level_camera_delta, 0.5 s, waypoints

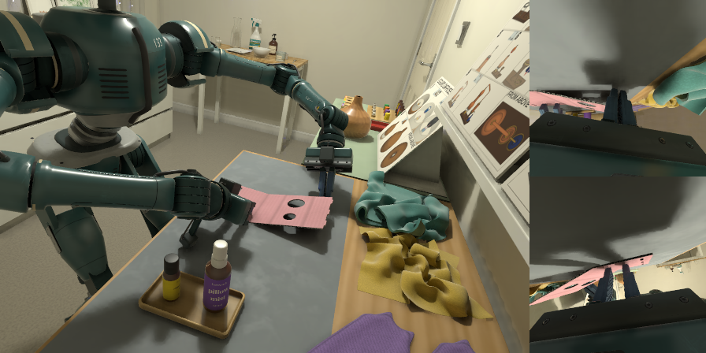R 7 395 593, 42 53 74, -87 1 49, 18. L 197 387 659, -6 70 -72, 91 -25 -32, 4. Base. Camera 412, 6 47 88, 99 -14 0

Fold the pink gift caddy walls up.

R498513500498500502500 L493441485505499512527
